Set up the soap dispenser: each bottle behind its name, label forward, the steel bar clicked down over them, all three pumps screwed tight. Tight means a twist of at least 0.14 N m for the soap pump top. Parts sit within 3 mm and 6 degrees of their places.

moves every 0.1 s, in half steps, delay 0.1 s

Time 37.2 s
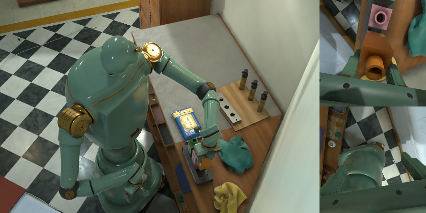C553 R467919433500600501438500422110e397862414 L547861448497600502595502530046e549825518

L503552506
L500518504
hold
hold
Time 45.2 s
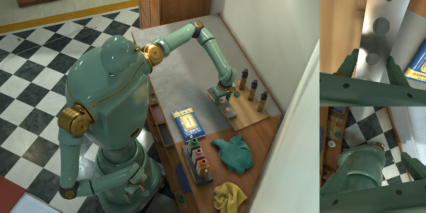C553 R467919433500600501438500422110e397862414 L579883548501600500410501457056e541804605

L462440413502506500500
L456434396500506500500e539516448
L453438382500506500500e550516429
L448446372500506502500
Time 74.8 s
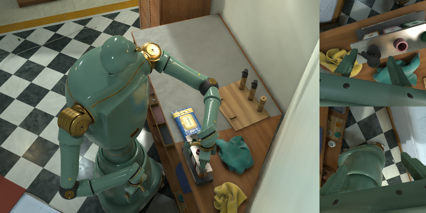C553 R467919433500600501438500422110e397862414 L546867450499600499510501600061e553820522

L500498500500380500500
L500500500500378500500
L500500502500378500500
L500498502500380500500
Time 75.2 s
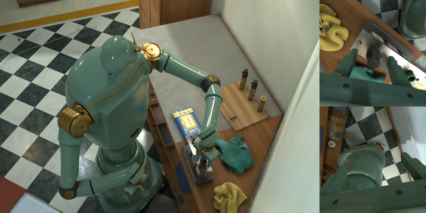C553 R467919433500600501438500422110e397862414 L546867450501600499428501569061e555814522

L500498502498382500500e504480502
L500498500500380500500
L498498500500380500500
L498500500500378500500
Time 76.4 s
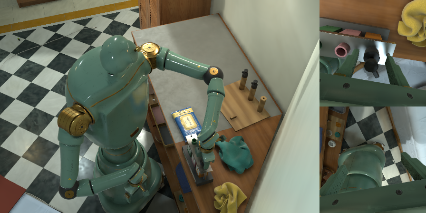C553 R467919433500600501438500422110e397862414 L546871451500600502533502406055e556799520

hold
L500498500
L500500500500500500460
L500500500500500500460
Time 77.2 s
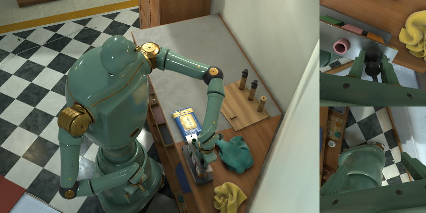C553 R467919433500600501438500422110e397862414 L546872451500600502543502410030e556799520

L498498498498596500500
L498500498498616500500
L498500498498622500500
L498500498500622500500
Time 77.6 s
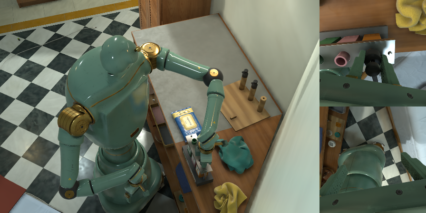C553 R467919433500600501438500422110e397862414 L546872451501600501487501401030e556803521

L498500498500622500500
L498500498498620500500
L498500498498620500500
L498500498498620500500e496534504
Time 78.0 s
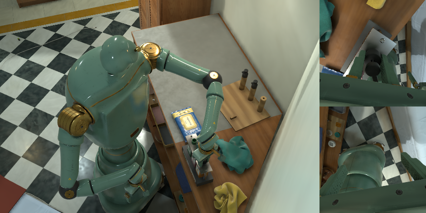C553 R467919433500600501438500422110e397862414 L546872451501600501414501449030e555808521

L498500500498620500500
L498500500498620500500
L500500500500620500500
L500500500500620500500
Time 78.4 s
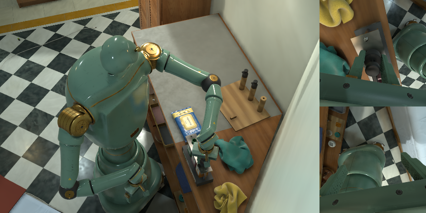C553 R467919433500600501438500422110e397862414 L546872450501600499407501535030e555814522

L500500500498620500500
L498500500498622500500
L498500500498612498500
L498500498498570498500
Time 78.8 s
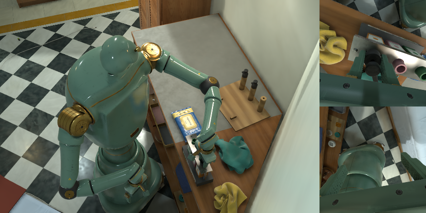C553 R467919433500600501438500422110e397862414 L546873450499600499459500591030e553819522

L500500498498526500531
hold
hold
hold
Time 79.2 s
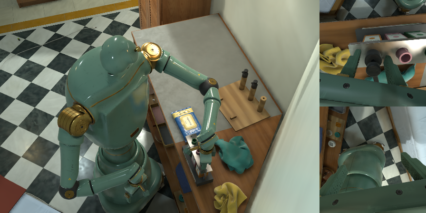C553 R467919433500600501438500422110e397862414 L546873450499600499501501600062e553821522

L500496502500490498500
L500478500500450498500
L500462498500406500500
L500470498500384500500
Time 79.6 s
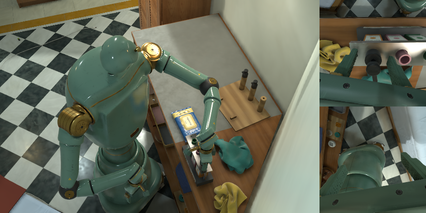C553 R467919433500600501438500422110e397862414 L546871450500600499485501599061e554819522

L500488502500380500500
L500498502500380500500
L500500500500380502500e504482500
L500500500500378502500
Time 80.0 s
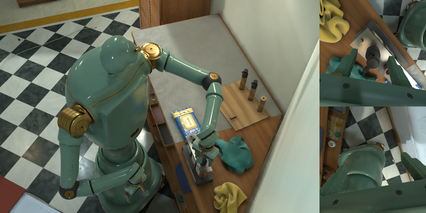C553 R467919433500600501438500422110e397862414 L546867450501600499415502552061e555811522

L500500500500382500500
L500498500500380498500
L498498500500380500500
L500498500500380500500
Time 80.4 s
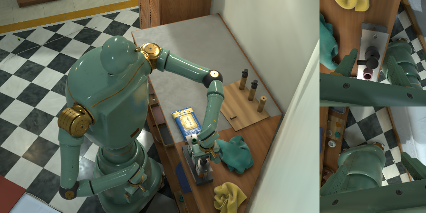C553 R467919433500600501438500422110e397862414 L546867450502600500406502465061e556806521

L500498500500380500500
L498498500498380500500
L498502502498380500494
L500520502500378500500
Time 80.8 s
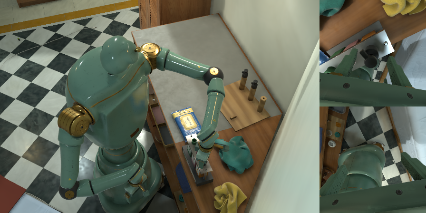C553 R467919433500600501438500422110e397862414 L546867450501600501468501405061e556799521

L500534500500390500500
L500526498500430500500
L500510500500474500500
hold
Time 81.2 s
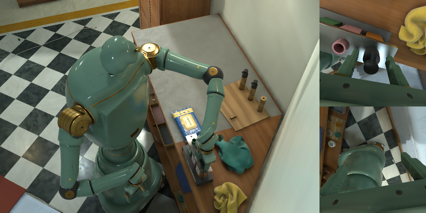C553 R467919433500600501438500422110e397862414 L546873450500600502541502409055e555797519

hold
L500498500498502500460
L500498500500500500460
L500498502500500500460
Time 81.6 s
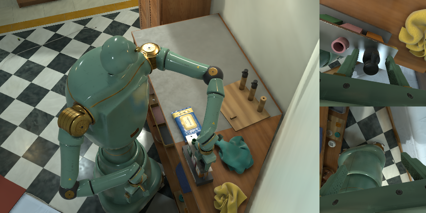C553 R467919433500600501438500422110e397862414 L546873450500600501543501410044e555797519

L502498498500500500490
L500498498500508500490
L500498498498550500490
L498498500498594500500
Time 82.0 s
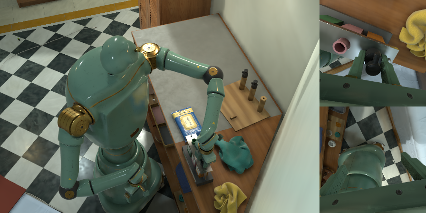C553 R467919433500600501438500422110e397862414 L546873451500600502543502410031e555797519

L498498500500616500500
L500498500500620500500
L500498500498620500500
L502498500498620500500
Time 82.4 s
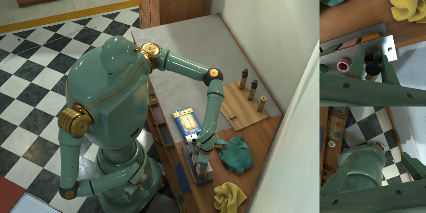C553 R467919433500600501438500422110e397862414 L546873451501600502477502403031e556802520

L502498500498620498500
L502500500498618498500
L502500500498618500500
L502500500500620500500
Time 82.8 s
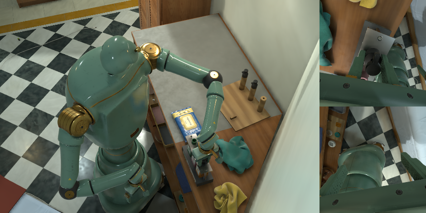C553 R467919433500600501438500422110e397862414 L546873451501600500406501467031e556808522

L502500500498618498500
L502500498498618498500
L500498498500618498500
L500498498500616498500
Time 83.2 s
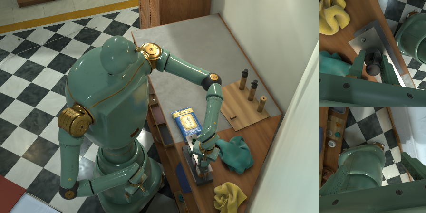C553 R467919433500600501438500422110e397862414 L547873451500600499415500553031e555813523

L500498498498604500500
L502498500498584500500
L502498500498558498500
L502498500498534498500
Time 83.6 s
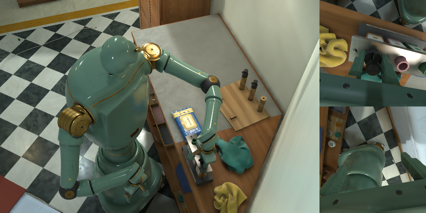C553 R467919433500600501438500422110e397862414 L547873451499600500473500596031e554817522

L500498498498518500500
hold
hold
L500500500500500500521
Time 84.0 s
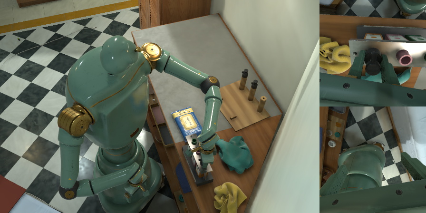C553 R467919433500600501438500422110e397862414 L547873451499600499489501599031e554818523

hold
hold
hold
hold
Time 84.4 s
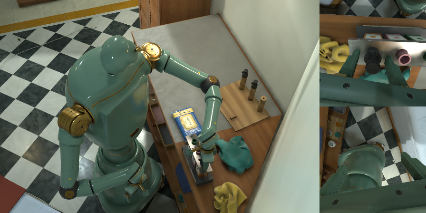C553 R467918434500600500438500422110e397862414 L547873451499600499489501599052e554818523

hold
hold
L500464500
L502430504500496500500
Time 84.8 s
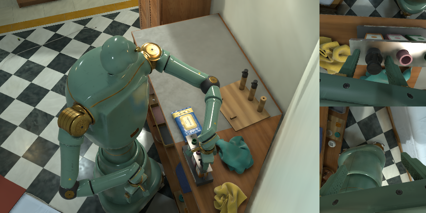C553 R467919433500600501438500422110e397862414 L547873451499600499489501599052e554818523

L521424536500472498500
L541442575500446500500
L559466599500424502500
L568488606500414502505
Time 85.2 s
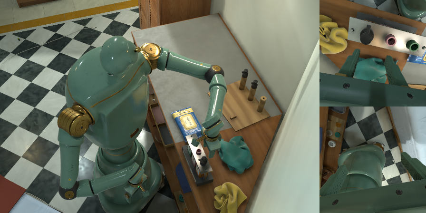C553 R467919433500600501438500422110e397862414 L553858461500600498463502593052e559808531

L574496610502408502500
L574494612502408500497
L573496614502408500500
L573498614502406500500
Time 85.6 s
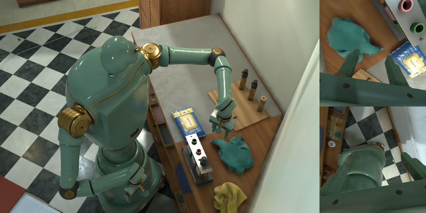C553 R467919433500600501438500422110e397862414 L569857484501600498413502549054e562803554

L570502610500408502500
L568502608500408502500
L568502610502408500500
L566502608502410500505
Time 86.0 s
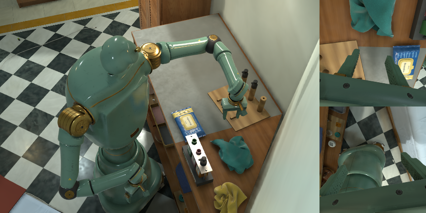C553 R467919433500600501438500422110e397862414 L584858508501600499402501482054e559800574

L566504610502408500500
L567502612500408500500
L568500610500410498500
L568496608502410500500
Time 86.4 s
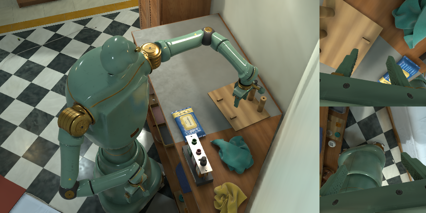C553 R467919433500600501438500422110e397862414 L598858532501600500435500424059e554799587

L568496608502408500500
L568496606502410498503
L572498612502408498500
L572500608500414500496
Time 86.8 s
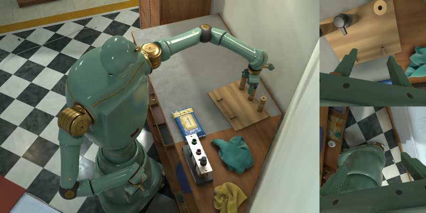C553 R467919433500600501438500422110e397862414 L613858555500600501498501400062e551799592

L558514585500432500500
L539524555502454498500
L518518524504478498500
L507506505502494498500
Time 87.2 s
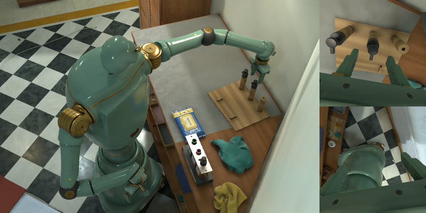C553 R467919433500600501438500422110e397862414 L624861571499600501543501410058e554800588

hold
hold
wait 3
L498500498
hold
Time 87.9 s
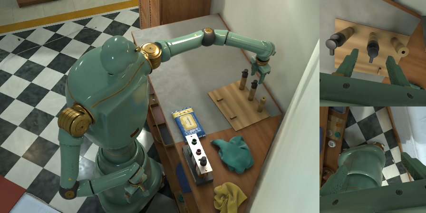C553 R467919433500600501438500422110e397862414 L624861571500600501543501410058e554801587

hold
L500498500
hold
L500518498
L500554498
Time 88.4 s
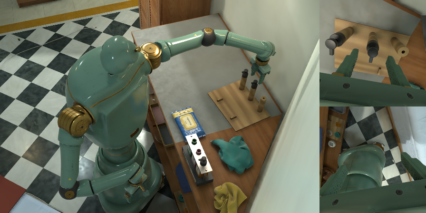C553 R467919433500600501438500422110e397862414 L624862571500600501543501410058e554801587

L502574498
L502566500
L500540500
L498516500
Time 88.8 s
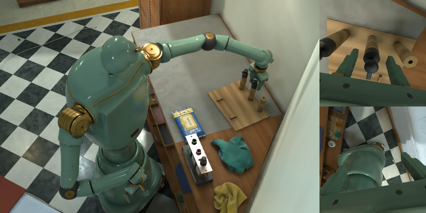C553 R467919433500600501438500422110e397862414 L624876571499600501543501410058e555805584

hold
hold
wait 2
L500498500500500500460
L500498500500500500460
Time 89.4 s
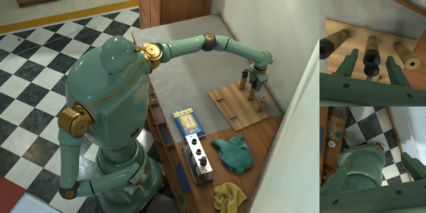C553 R467919433500600501438500422110e397862414 L624877571500600501543501410058e555806584

L500498500500500500460
L498500500500500500469
L498494500
L498466502
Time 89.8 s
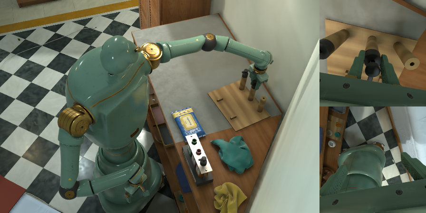C553 R467919433500600501438500422110e397862414 L624876571500600501543501410031e555806584

L500432502e495466512
L500402500
L502384498
L500394500
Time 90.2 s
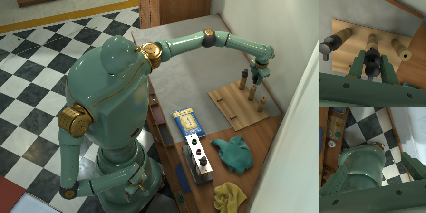C553 R467918433500600501437500422110e397862414 L624864571500600501543501410031e554800587

L500414504
L498452504
L498484502
L500498500
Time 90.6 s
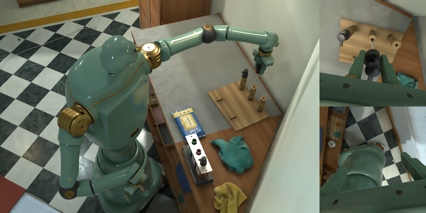C553 R467919433500600501438500422110e397862414 L625846571500600501543501410031e554795587

hold
L495498494
L473494468
L448486436500502500500
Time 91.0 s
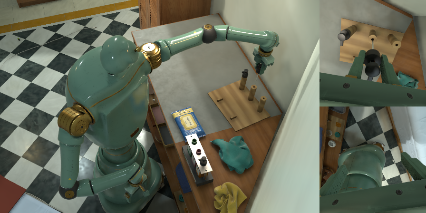C553 R467919433500600501438500422110e397862414 L624846571500600501543501410031e554795587

L430480414
L423478403498504502500
L418484397498504502500
L418490395498504502500
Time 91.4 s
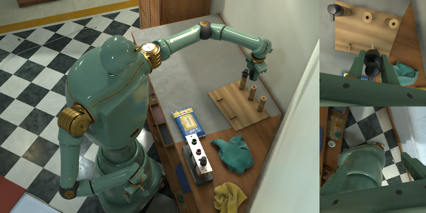C553 R467919433500600501438500422110e397862414 L611842554501600502542501409031e551795593

L418488395500504502500
L418484395500504502500
L420486395498504502500e521480462
L420490393498504502500
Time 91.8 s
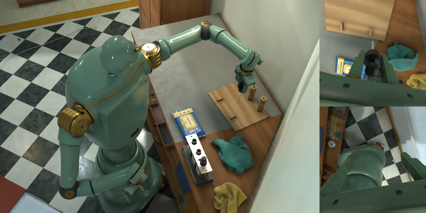C553 R467919433500600501438500422110e397862414 L594839532501600502539502408031e552793590

L416496391
L412504392500504500500
L414506393498504500500
L414504395498504502500
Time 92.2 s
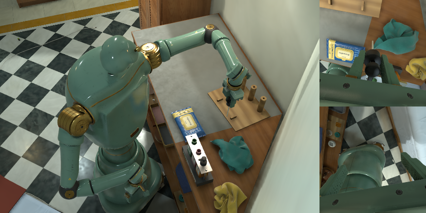C553 R467919433500600501438500422110e397862414 L577839509501600502537502407031e557789578

L416500393498504502500
L418498391498504500500
L416500393498504500500
L416504397498504500500
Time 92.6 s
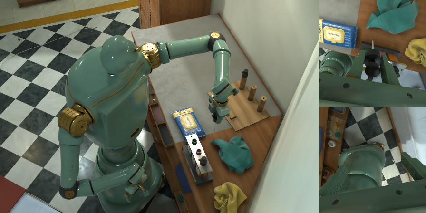C553 R467919433500600500438500422110e397862414 L559839487501600502534502406031e561785559

L426504410
L439504427498502500500
L464502457
L487500485
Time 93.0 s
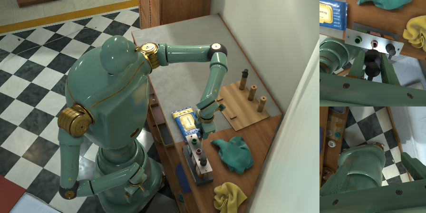C553 R467919433500600501438500422110e397862414 L543841468501600502532501405031e560782538

hold
hold
hold
hold
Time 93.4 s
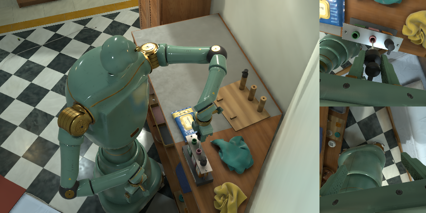C553 R467919433500600501438500422110e397862414 L542841466501600501532501405031e559782536

L500536500
L500574502500502502500
L500600502e508568495
L502608504e506576499
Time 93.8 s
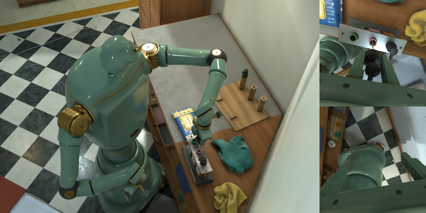C553 R467919433500600501438500422110e397862414 L542851466500600502531502405031e560787535

L498588502e502560498
L496556502e500538498
L496526500
L498508500
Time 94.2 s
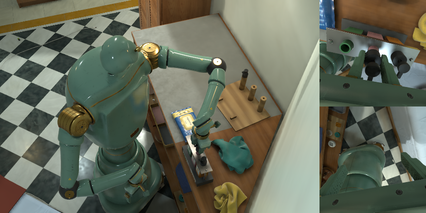C553 R467919433500600501438500422110e397862414 L541868466500600501531501405031e560800535

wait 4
L500498502
hold
hold
hold
L500500500
L502504498
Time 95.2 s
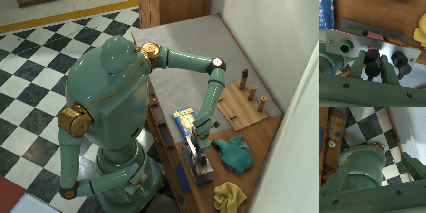C553 R467919433500600501438500422110e397862414 L541868466500600501531501405031e561800535

L500514498500500498500
L498524500
L496518502
hold
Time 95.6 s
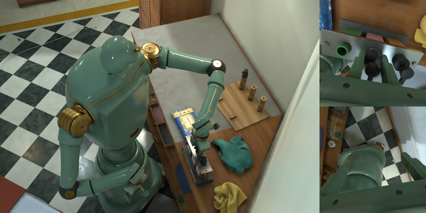C553 R467919433500600501438500422110e397862414 L542872466501600501531501405031e560802534

hold
hold
L500498500500548500500
L500500498502598500500
L500500498502620500500
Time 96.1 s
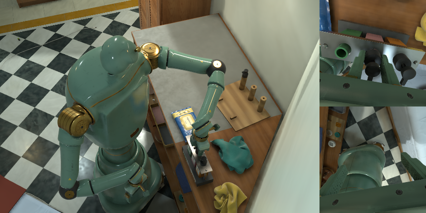C553 R467919433500600501438500422110e397862414 L541872466501600501528501404031e560803535

L500500498500622500500
L500500498500620500500
L498500498500620500500
L498500498500620500500e496530502
